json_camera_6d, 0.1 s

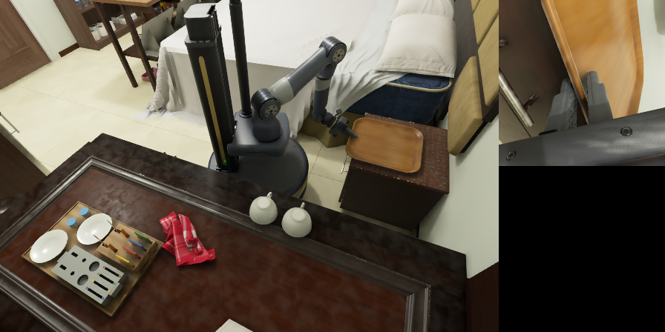R 558 -156 1390, 84 54 0, 31 -47 -83, 14. Base. Camera 996, -8 -65 -75
{"arm": {"position": [0.558, -0.156, 1.390], "rotation": [0.445, -0.698, 0.561, 0.306, -0.470, -0.828], "gripper": 0.014}, "base": [0.000, 0.000, 0.000]}

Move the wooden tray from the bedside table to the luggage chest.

{"arm": {"position": [0.557, -0.154, 1.392], "rotation": [0.444, -0.698, 0.562, 0.307, -0.470, -0.827], "gripper": 0.000}, "base": [0.000, 0.000, 0.000]}
